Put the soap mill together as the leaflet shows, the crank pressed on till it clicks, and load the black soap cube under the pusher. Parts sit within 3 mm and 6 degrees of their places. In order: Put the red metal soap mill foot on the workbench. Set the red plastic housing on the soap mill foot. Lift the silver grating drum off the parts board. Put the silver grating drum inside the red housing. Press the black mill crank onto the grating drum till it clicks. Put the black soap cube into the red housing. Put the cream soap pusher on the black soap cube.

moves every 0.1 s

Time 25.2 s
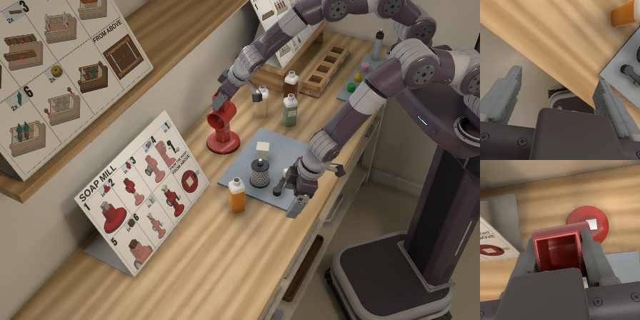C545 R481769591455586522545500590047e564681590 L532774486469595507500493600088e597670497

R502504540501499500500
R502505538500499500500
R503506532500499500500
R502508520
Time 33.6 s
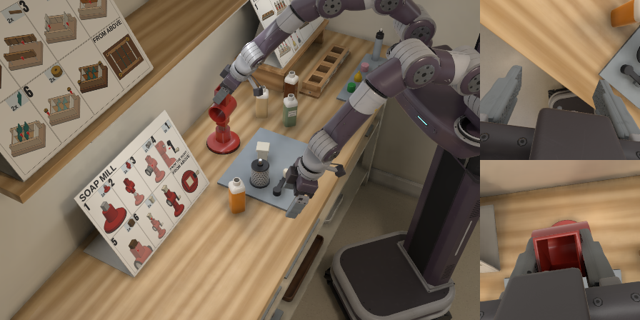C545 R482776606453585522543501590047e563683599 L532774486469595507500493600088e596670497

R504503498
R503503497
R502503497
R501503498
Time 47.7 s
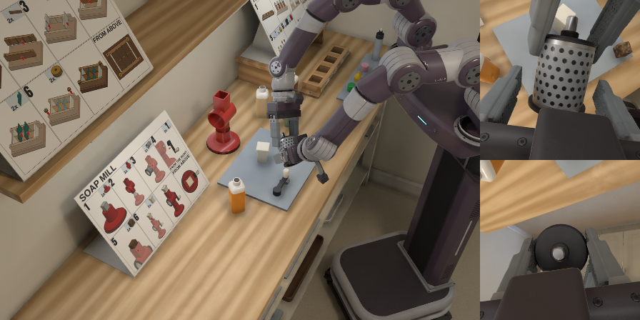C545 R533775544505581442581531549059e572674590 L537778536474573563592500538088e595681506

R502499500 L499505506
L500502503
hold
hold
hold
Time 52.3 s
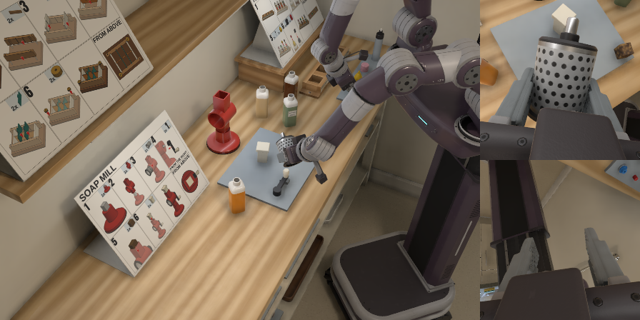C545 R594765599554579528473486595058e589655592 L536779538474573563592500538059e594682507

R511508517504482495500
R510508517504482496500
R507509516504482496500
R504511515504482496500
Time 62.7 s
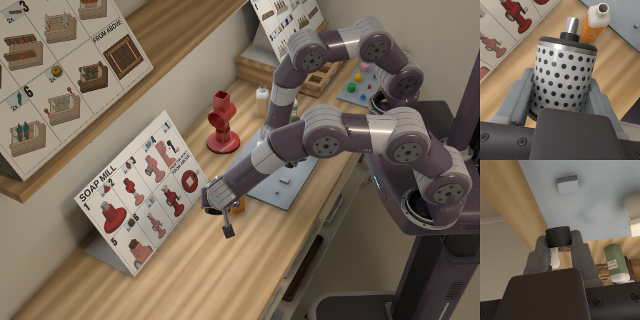C545 R542800556530587540414505551027e542683530 L484771489490581558600508506059e542678448

B478475442
B483480455
R500499497 B489487470
B496494486
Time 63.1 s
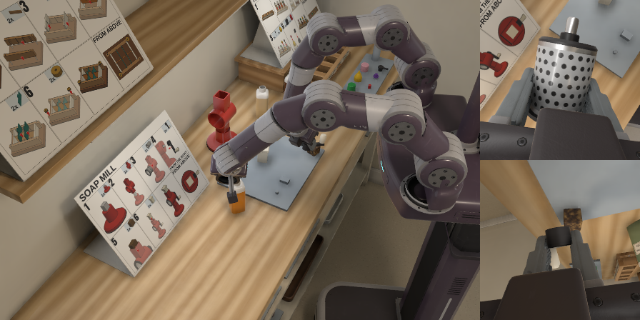C545 R556800572534587537421505561027e554684550 L491770512497581559599508494059e543678468

B500493488
B503485477
B504475460
L503498507499500501500 B505467445
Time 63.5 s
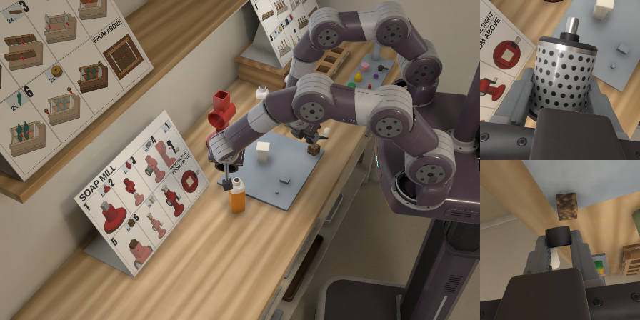C545 R560800583537586535426505567027e558684561 L490771529502580560599508486059e541678480

L504498509 B505461435
B505456429
B505456428
B505460434
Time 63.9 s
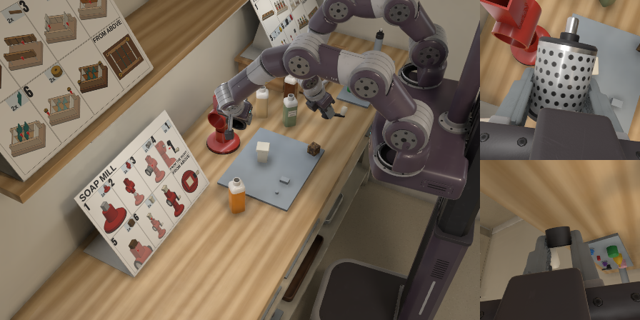C545 R579801616543587526441506581027e571684591 L499771577513581557594509466059e539678516

B504465442
B504473454
B503482469
hold
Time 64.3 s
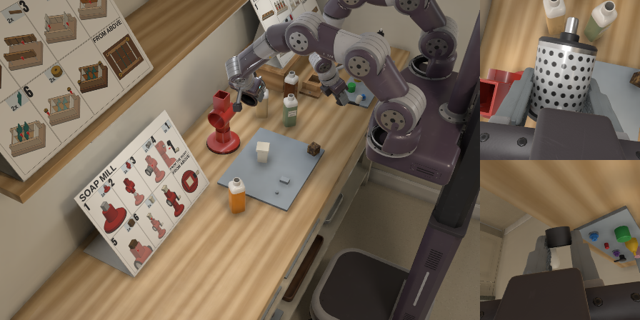C545 R592801631545587520450506587027e583683611 L509771601519581555589509456059e541678540

hold
hold
hold
hold
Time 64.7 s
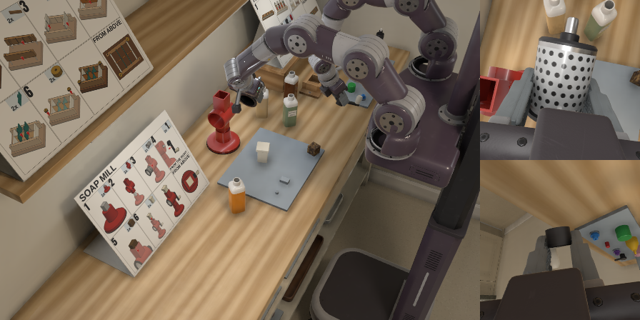C545 R592800630546586521451505587027e583684611 L508771600520580556589509456059e541678541

hold
hold
hold
hold
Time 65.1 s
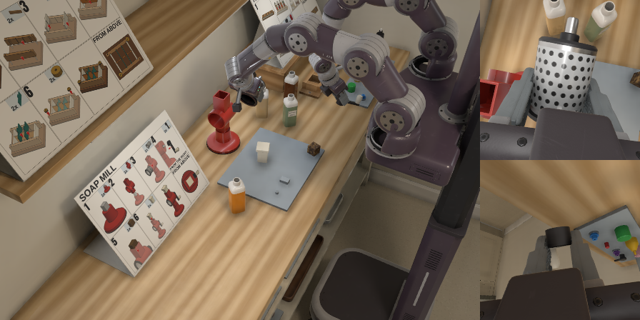C545 R592800630546586521451505587027e583684611 L508771601520581556589509456059e541678541

L502494476499500501500
L503490455498500503500
L504487445498500504500
L504488445497500503500
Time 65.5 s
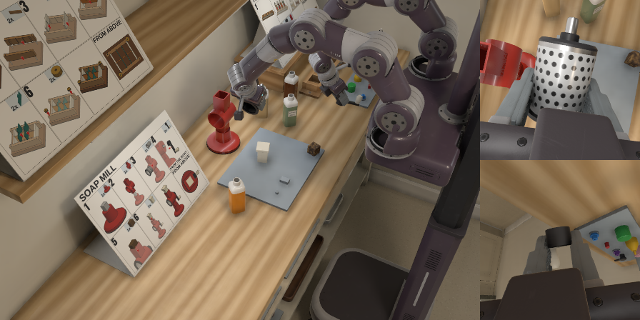C545 R592800630546586521451505587027e583684611 L509767584516582554589512456059e543671533

L502488446497500503500
L501489447497500503500
L499490447496500504500
L496492447496499504500
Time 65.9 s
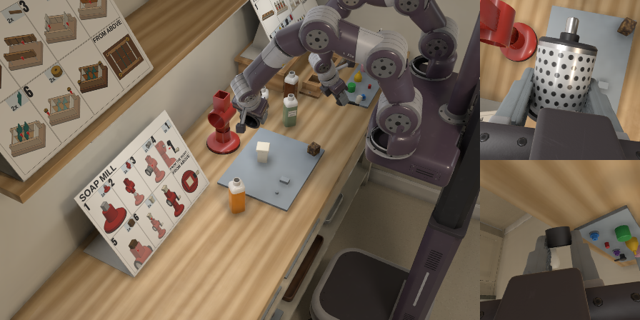C545 R592800630546586521451505587027e583684611 L509763562511585551589515456059e547663521

L488500452495499505500
L479511462495499506500
L470522485495500507500
L466529509495499506500
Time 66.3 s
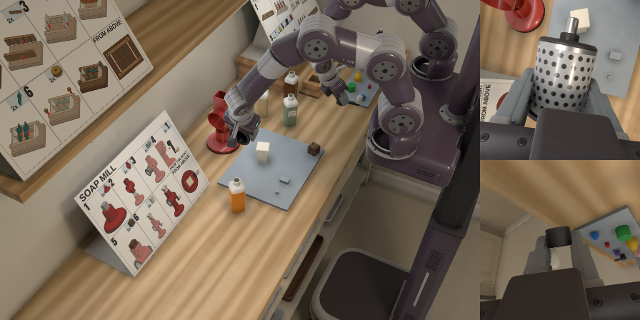C545 R592800630546586521451505587027e583684611 L499769550504589546588519456059e544664515

L465531526496499506500
L467529531497499506500
L469528532498499505500
L469529531498499505500
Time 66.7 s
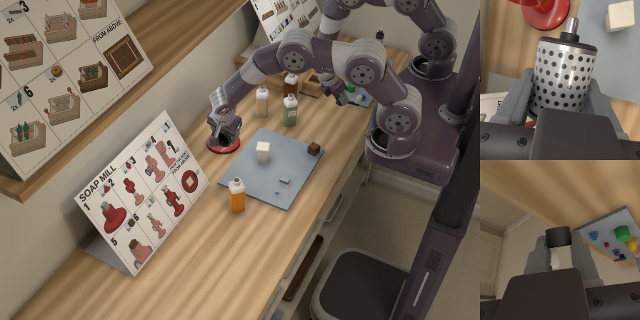C545 R592800630546586521451505587027e583684611 L485782563499591541587521455059e535678523

L469529531498499505500
L468528532499499505500
L469527532499499504500
L472525529499499504500
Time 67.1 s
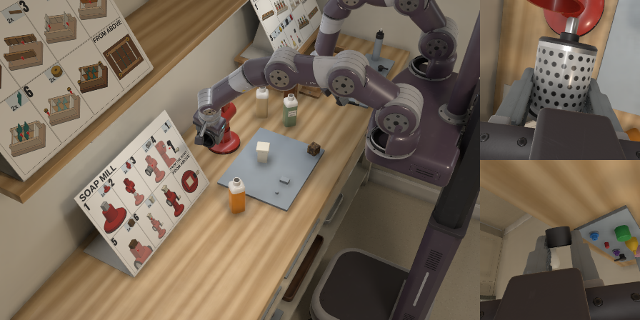C545 R592800630546586521451505587027e583684611 L472794576495592538586524455059e528697532

L483516518499499504500
L494505507
hold
hold
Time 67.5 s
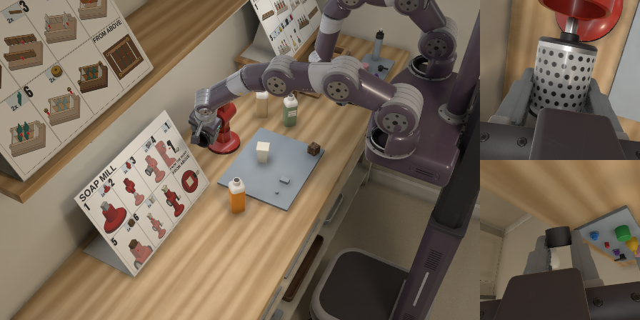C545 R592800630546586521451505587027e583684611 L469797579492592538586526456059e527705535

hold
hold
L500499501
hold
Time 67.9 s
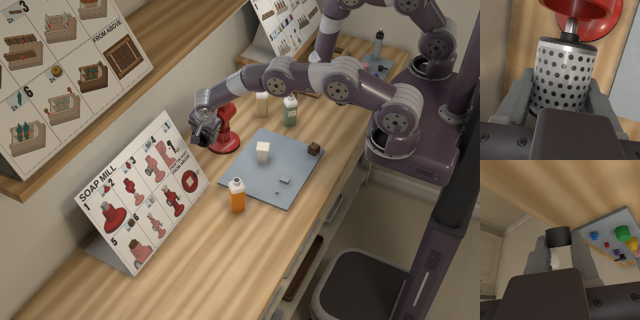C545 R592800630546586521451505587027e583684611 L469797579492592538586526456059e527705535

hold
hold
L504498505
L506498511
L508499514
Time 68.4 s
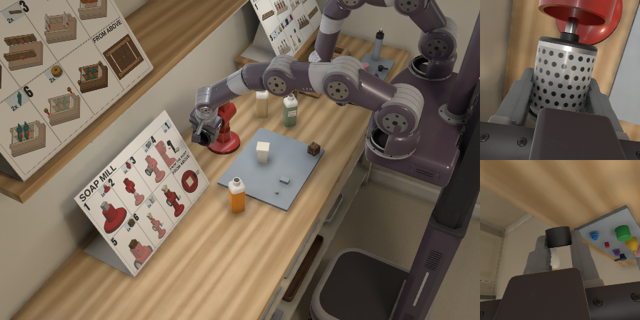C545 R592800630546586521451505587027e583684611 L470797581492592538586526456059e528705536

L508499513
L506499508
L503498502
hold
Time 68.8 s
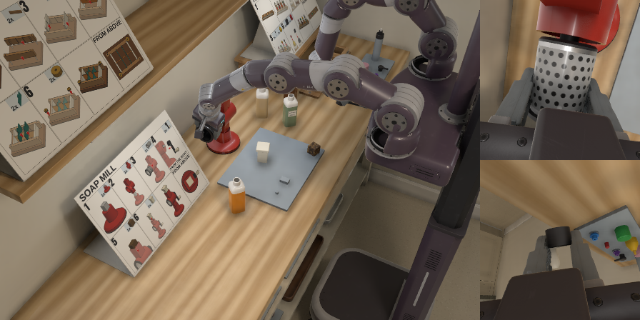C545 R592800630546586521451505587027e583684611 L471797585492592538586526456059e529705538

hold
hold
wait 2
L502498499
hold
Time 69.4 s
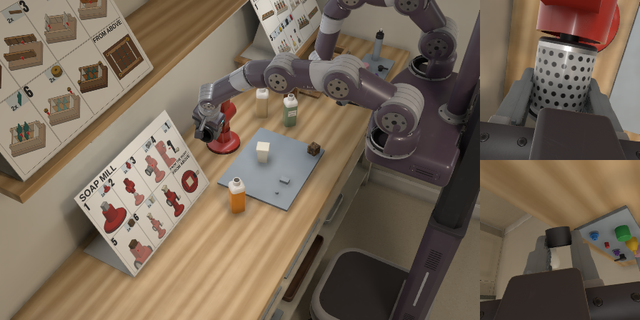C545 R592800630546586521451505587027e583684611 L471797585492592538586526456059e529705538

hold
hold
hold
L502499502
L503499503
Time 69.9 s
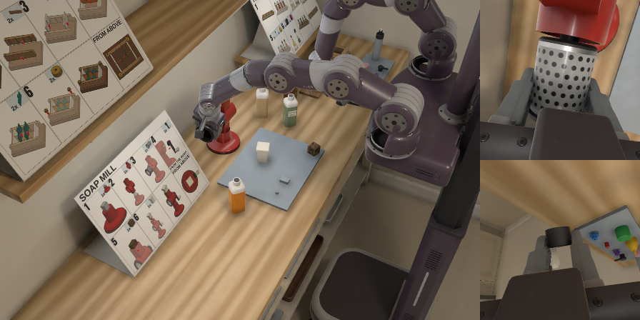C545 R592800630546586521451505587027e583684611 L472797585492592538586526456059e529705538

L503499504
L503499504
L504499505
L504499505
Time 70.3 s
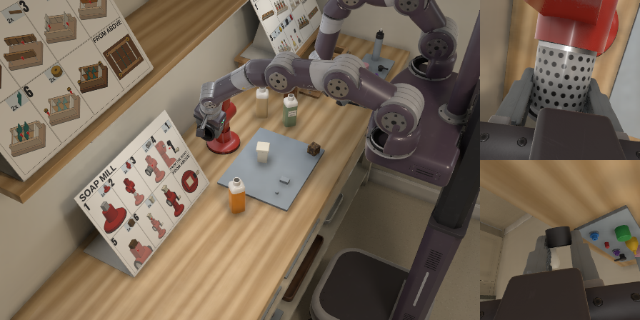C545 R592800630546586521451505587027e583684611 L473797587492592538586526456059e529705539

L504499505
L504499505
L504499505
L504499504
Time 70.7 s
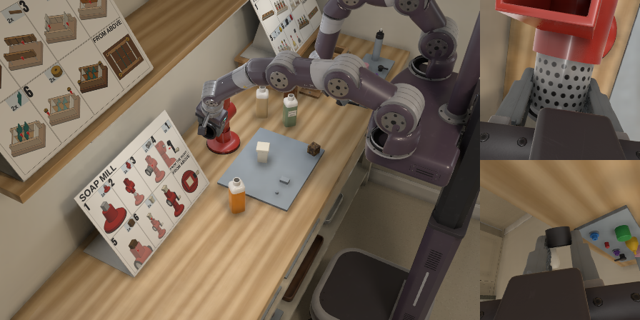C545 R592800630546586521451505587027e583684611 L474797589492592538586526456059e530705541

L504498504
L504498505
L504499505
L504499505
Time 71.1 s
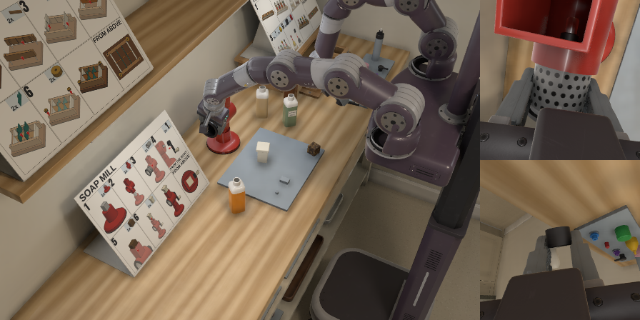C545 R592800630546586521451505587027e583684611 L475797591492592538586526456059e531705542

L504499504
L503499503
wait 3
L501499500500500500523
hold
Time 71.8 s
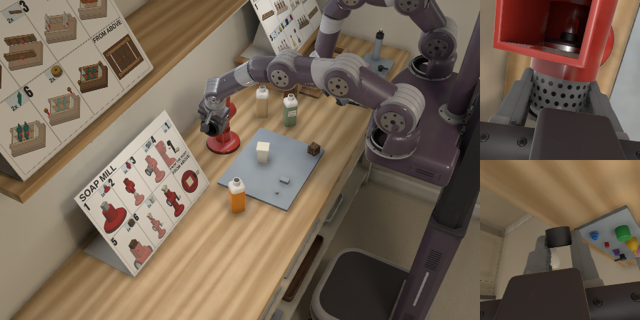C545 R592800630546586521451505587027e583684611 L475797593492592538586526455059e531705543

hold
hold
hold
L501499499
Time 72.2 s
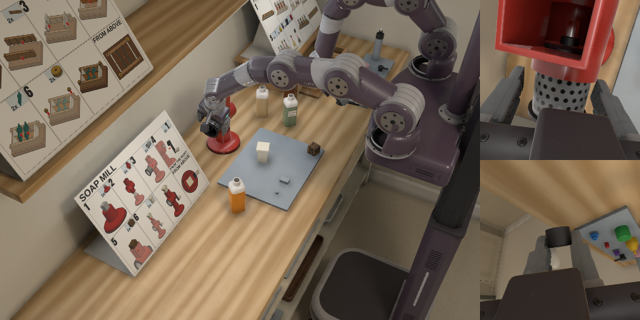C545 R592800630546586521451505587027e583684611 L475797593492592538586526455082e531705543

hold
hold
L499498493
L494497482
L490495474501501499500
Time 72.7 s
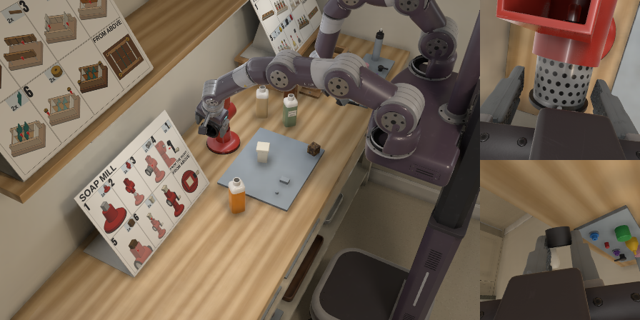C545 R592800630546586521451505587027e583684611 L474797590492592538586526456082e530705541

L489494472
L491495477
L496498488
hold
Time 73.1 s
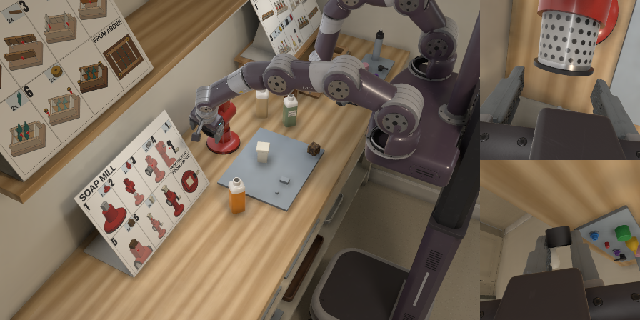C545 R592800630546586521451505587027e583684611 L470795581493592539586526455082e528704536

hold
hold
L501499500500500500472
hold
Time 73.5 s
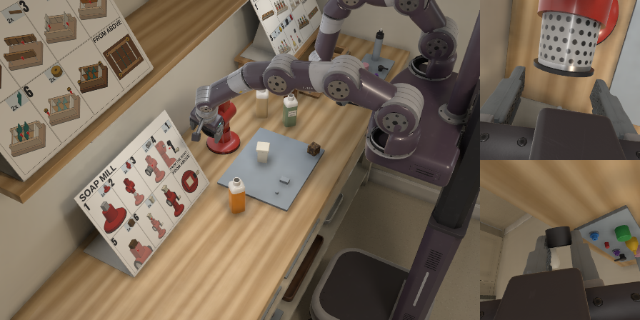C545 R592800630546586521451505587027e583684611 L470796581493592539586525455081e528704536

hold
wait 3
L502499501
L503499503
L504499505
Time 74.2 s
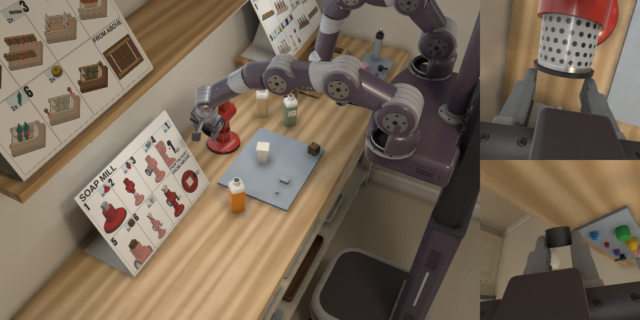C545 R592800630546586521451505587027e583684611 L470796582493592539586525455054e528704536

L504498505
L504498505
L504499505
L505499504
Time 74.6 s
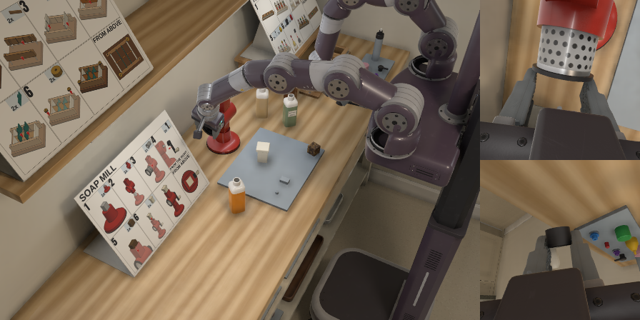C545 R592800630546586521451505587027e583684611 L471796584493592539586525455054e529704537

L505499504
L504499504
L504500504
L504499505
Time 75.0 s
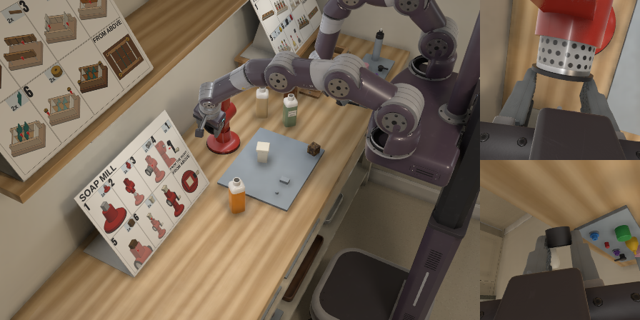C545 R592800630546586521451505587027e583684611 L472796586493592539586525455054e529704538

L505499505
L505499505
L505499504
L504498504
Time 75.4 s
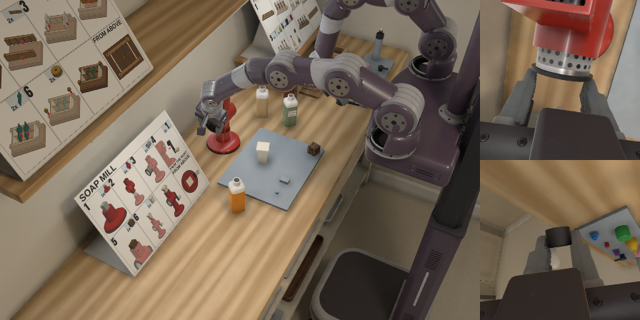C545 R592800630546586521451505587027e583684611 L474796588493592539586525455054e530704540

L503498504
L503498504
L504499504
L504499505
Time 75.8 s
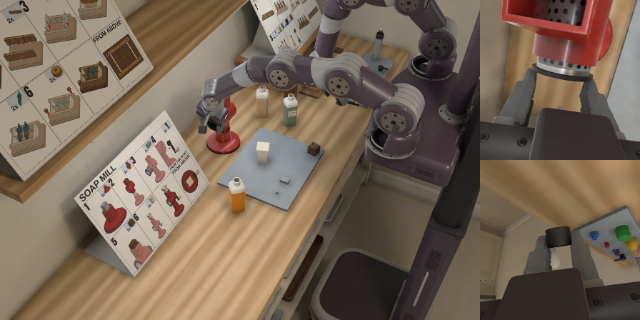C545 R592800630546586521451505587027e583684611 L475795590493592539586525455054e530704541

L504499505
L504499505
L504499504
L503499503
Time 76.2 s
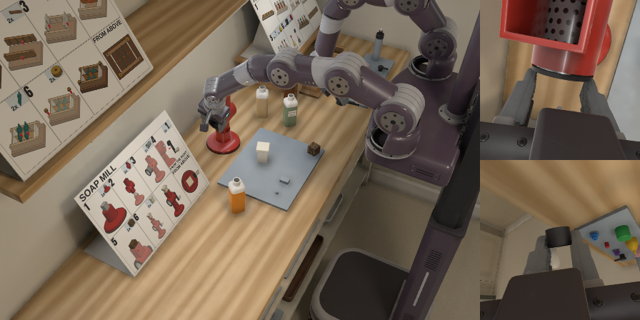C545 R592800630546586521451505587027e583684611 L476796592493592539586525455054e531704542

hold
hold
R484486499497497505500 L502498500
R466472498494494510500
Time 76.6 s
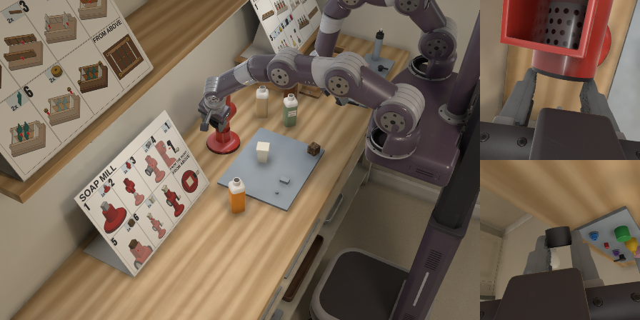C545 R590799630543588520449505586027e584681611 L476796592493592539586525455054e531704542

R458463498493492513500
R459463498493492513500
R460463499493492513500
R460463500492492513500
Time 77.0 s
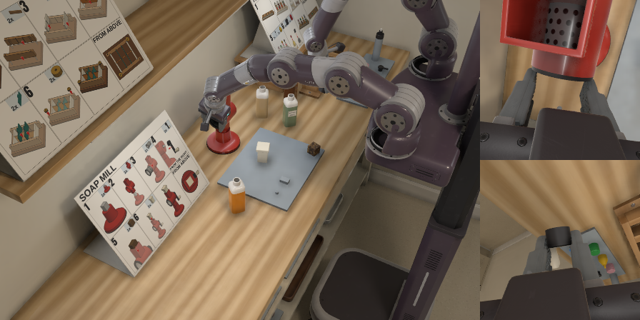C545 R574786629527595516440503580027e589667609 L476795592493592539586525455054e531703542

R457466500492492513500
R455469499492492514500
R454474498492492514500
R454478499492492515500
